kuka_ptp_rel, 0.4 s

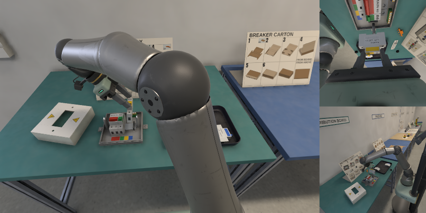R joints -35 23 9 82 -28 101 135, 441 231 177, 0 -58 -81, 100 0 -1, 44. Torso joints 382. Base. Camera 14 144 547, 72 -5 -69, -8 -100 0

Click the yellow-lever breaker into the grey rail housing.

PTP_REL {A1 -3.45, A2 7.19, A3 -0.53, A4 -2.43, A5 -2.57, A6 1.06, A7 4.24}
GRIP(34.2)
